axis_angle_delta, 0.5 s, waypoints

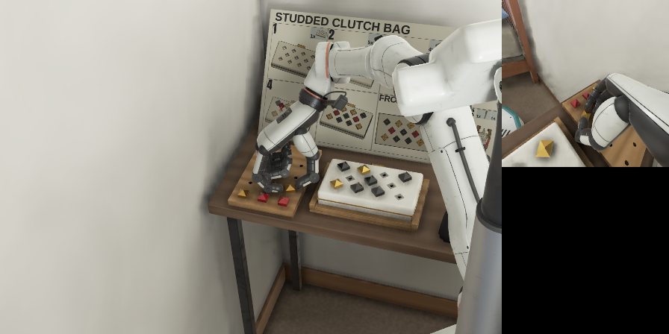R 614 130 2, -34 4 -94, 20 98 -4, 12, tips 24 43 154, 25 90 157, 9 61 105, -14 57 94, -30 56 85. Camera -431 504 1026, 73 -21 -65, -34 -94 -9

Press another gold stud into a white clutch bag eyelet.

position: 0.0 0.0 0.0; gripper: 0.2; thumb: 0.0 0.6 0.1; index: 0.1 -0.9 0.0; middle: 0.0 0.0 0.0; ring: 0.0 0.0 0.0; little: 0.0 0.0 0.0
